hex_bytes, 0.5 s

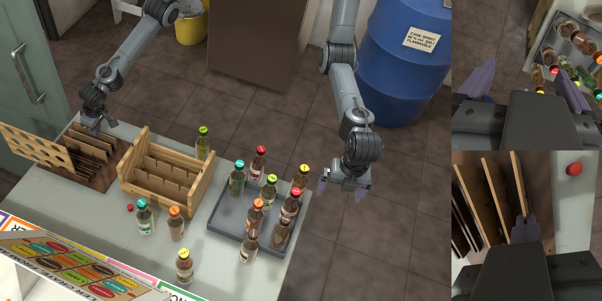R -400 1209 970, -16 99 7, 38 0 93, 3. L 369 970 596, 0 100 0, -98 0 18, 94. Base. Camera 2134, 5 80 60, 100 -6 0

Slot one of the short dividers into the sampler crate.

83E80C69C8057FF7E4FFB800800800800800800000800800800
